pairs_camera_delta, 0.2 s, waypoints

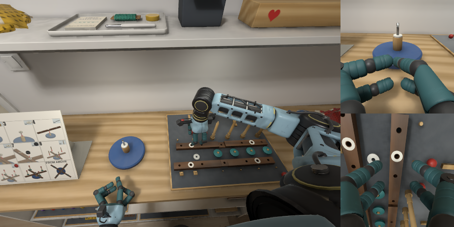R 115 107 640, 0 70 72, -14 -71 69, 41, tips 19 -29 131, 19 29 131, -19 28 131, -19 -29 131. L -197 252 526, -7 -68 73, 100 -5 4, 0, tips 1 0 132, 19 -13 106, -19 -13 105, -19 13 105. Base. Head -24 46. Camera 625, 0 -70 -72

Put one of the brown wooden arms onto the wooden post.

R: position x=+42 y=+15 z=+17 rotation rx=-0.1 ry=+2.9 rz=+3.1 thumb thumb_x=+0 thumb_y=+0 thumb_z=-1 index index_x=+0 index_y=-1 index_z=+0 middle middle_x=+0 middle_y=+0 middle_z=+0 ring ring_x=+0 ring_y=+0 ring_z=+0 | L: position x=+0 y=+0 z=+0 rotation rx=+0.0 ry=+0.0 rz=+0.0 grip=+1 thumb thumb_x=+0 thumb_y=+0 thumb_z=+0 index index_x=+0 index_y=+0 index_z=+0 middle middle_x=+0 middle_y=+0 middle_z=+0 ring ring_x=+0 ring_y=+0 ring_z=+0 | base forward=+0 left=+0 turn_left=+0.0
